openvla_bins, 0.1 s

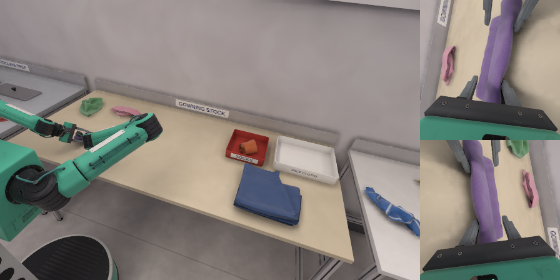R -619 16 1289, -18 4 98, 28 -96 9, 56. L -750 -22 1321, 50 21 84, -26 96 -8, 56. Base. Camera 901, 7 -78 -62

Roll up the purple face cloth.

126 131 124 125 128 128 137 126 131 123 124 127 129 137 128 128 128
